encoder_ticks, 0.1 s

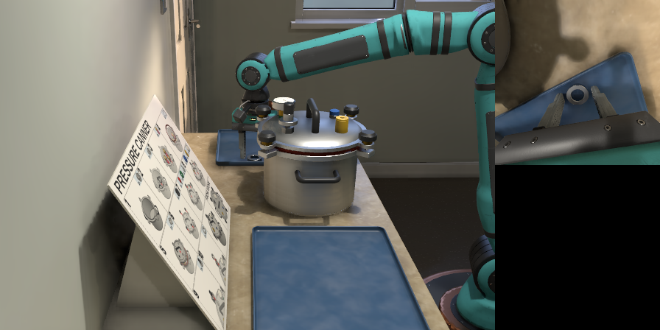R joints 20 7 101 0 73 90, 675 -218 880, 0 0 -100, 94 -33 0, 52. Camera 820 1115 1439, -9 -91 -40, -100 9 0
2271,2122,3194,2049,2876,3068,52

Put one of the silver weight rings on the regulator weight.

2271,2120,3197,2049,2870,3068,12
